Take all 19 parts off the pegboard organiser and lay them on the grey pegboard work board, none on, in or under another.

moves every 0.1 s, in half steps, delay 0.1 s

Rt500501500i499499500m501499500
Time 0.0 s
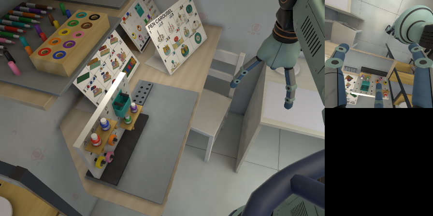C551 R563614362500600500446500416142t500418647i571541647m429541647e561573279

Ri499499499m501499499
Rt500519505
Rt500522507i498499500m502499500
Rt500522505i496498500m504498500
Rt500525502i495498501m505498501
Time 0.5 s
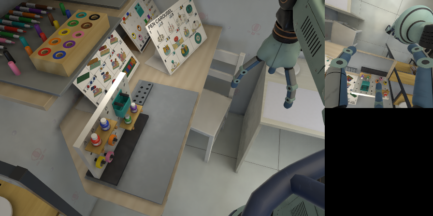C551 R563614362500600500446500416132t500436652i569539646m431539646e561573279

Rt500529499i495498501m505498501
Rt500528496i495497500m505497500
Rt500528493
Rt500526490i496497500m504497500
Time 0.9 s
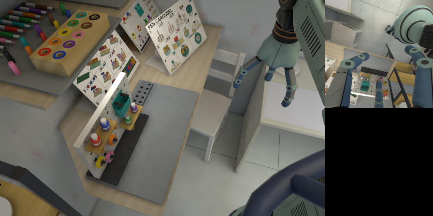C551 R563614362500600500446500416100t500469651i562536647m438536647e561573279

Rt500525488i495497500m505497500
Rt500523485
Rt500521483
Rt500519483
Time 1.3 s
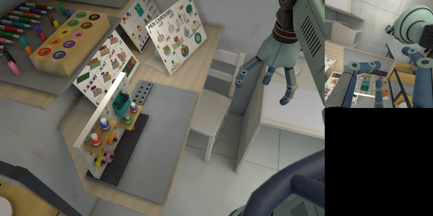C551 R563614362500600500446500416072t500500636i557533647m443533647e561573279

R500504500t500515486
R500512500t500512488e497512501
R500524500t500511490e496526500
R503536497t500510487e495540502
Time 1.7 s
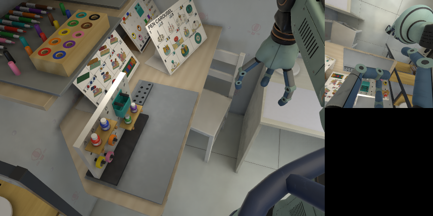C551 R562616363501600500446500416084t500520618i557533647m443533647e561574279

R505540498500500500500t500507486e495546502
R500548500t500503494e495548502
R497550501t500500497e496546500
R499544502t500499498e496546500
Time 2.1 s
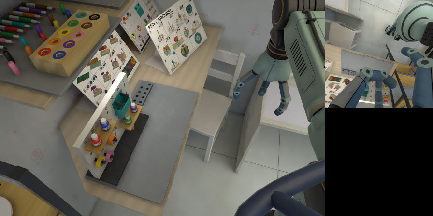C551 R563626362501600500447500415090t500528605i557533647m443533647e560584279

R500538500e497544501
R500538500t500500497e497544501
R500538500t500500497e497542501
R499542502t500500496e497542501
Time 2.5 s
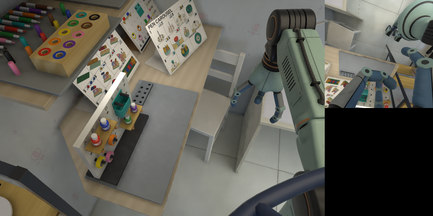C551 R563635362501600500446501416089t500527602i557533647m443533647e559594279

R500538500e497540501
R500538500e498540499
R498540499e496540498
R497542501t500500501e496540500
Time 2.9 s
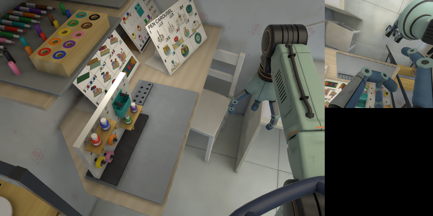C551 R563644362501600500446501416089t500527599i557533647m443533647e559603279

R499540502e496540500
R500540500e494540500
R500542500t500499498e492542499
R500542500t500499497e491542501
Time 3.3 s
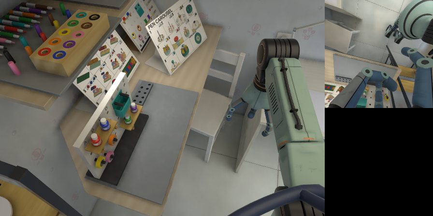C551 R562653363501600500447500415089t500527600i557533647m443533647e558612279

R500542500e491542501
R500538500e489542500
R500528500e488542504
R500516500e490532502
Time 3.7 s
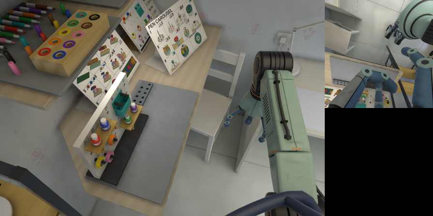C551 R562662363501600500447500415088t500526597i557533647m443533647e556621279

Rt500500501
hold
R500502500
Rt500501502
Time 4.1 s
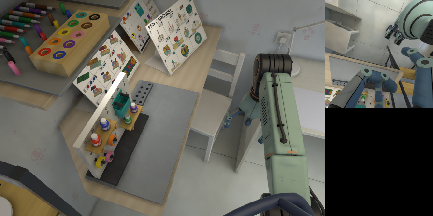C551 R562663363501600500446501416089t500526597i557533647m443533647e555625280

hold
R497500501501502503500t500501502
R480498507500506504500
R457498515497512507500t500499498
R434496524495522511500
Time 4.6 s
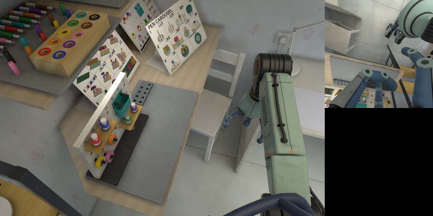C551 R561663363499600500445500417089t500527600i557533647m443533647e555625280

R418492531494528515500
R409490532492530518500t500500499
R402492533494530519500
R402492533494530519500
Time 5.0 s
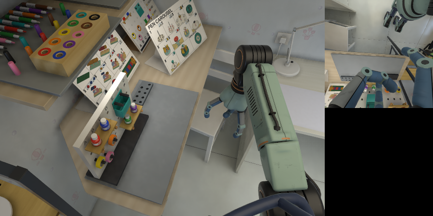C551 R544661369489599497430490429088t500526597i557533647m443533647e557625289

R406492533494532519500
R409494532494532519500t500500501
R409496532493532521500
R414498529493532521500t500500502
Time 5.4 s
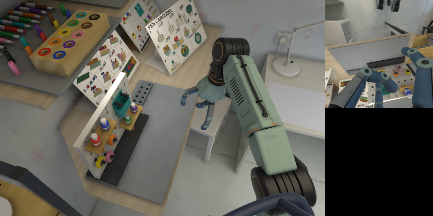C551 R523659377476597498418478448089t500527597i557533647m443533647e556626299

R419500527494532519500t500501502
R422504526494532519500
R428506527494530519500
R434508524494530519500t500499498
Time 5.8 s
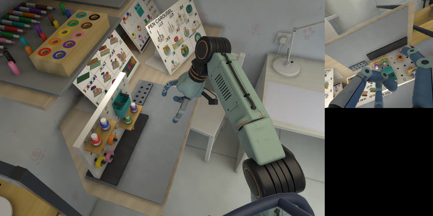C551 R504659383462593500412464470089t500527600i557533647m443533647e554628305

R436510523494532519500
R437514522494532519500t500499498
R441514521496532520500
R444516520494532519500
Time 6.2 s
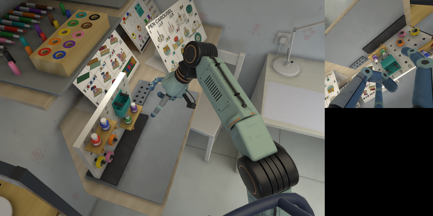C551 R489661389451587506413451493089t500527598i557533647m443533647e552629308

R445514518495532517500
R445516518495532517500
R450514516495528517500t500500501
R464512513497522512500
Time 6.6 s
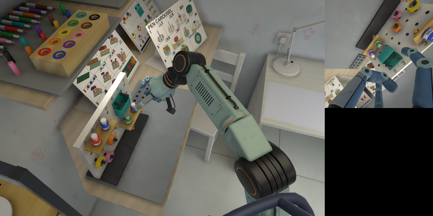C551 R476664394442580516421440515089t500527597i557533647m443533647e550629308

R476508510499516508500
R488504504t500501502
R497500501501502503500
hold
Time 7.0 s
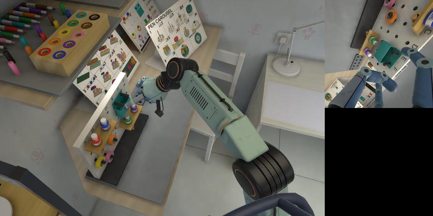C551 R470666396440577521427436525089t500527599i557533647m443533647e550629308

R500500500t500499498
R495504502
R485514505t500499498
R475526509t500500499
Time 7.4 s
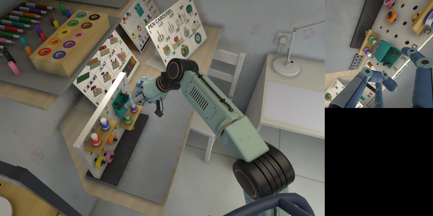C551 R470666396439576522428435525089t500527598i557533647m443533647e550629307

R464538513t500500499
R458542513
R460542512t500500501
R465538511
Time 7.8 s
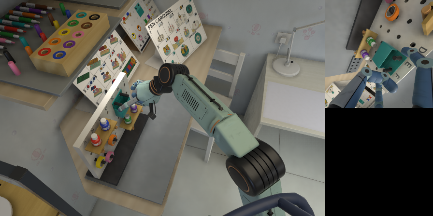C551 R463674399439577521428436525089t500527597i557533647m443533647e546632312

R473532508
R478526506t500501501
R490514504
Rt500501502
